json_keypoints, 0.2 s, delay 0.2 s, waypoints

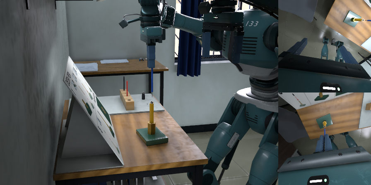R 539 35 265, -1 1 -100, -30 -96 0, 4. L 423 227 308, 0 0 -100, 0 -100 0, 110. Base. Camera 1021 863 439, -45 -85 -27, -88 47 -1
{"right": {"points": [540.3, 34.1, 385.2, 542.1, 46.6, 265.3, 534.9, 23.4, 265.2]}, "left": {"points": [423.4, 227.3, 428.0, 423.5, 162.3, 308.0, 423.4, 292.3, 307.9]}, "base": [0.0, 0.0, 0.000]}

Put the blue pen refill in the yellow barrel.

{"right": {"points": [542.1, 33.2, 377.2, 543.2, 43.6, 257.2, 537.3, 24.5, 257.2]}, "left": {"points": [423.6, 227.2, 427.9, 423.6, 162.2, 307.9, 423.5, 292.2, 307.9]}, "base": [0.4, 0.4, 0.000]}
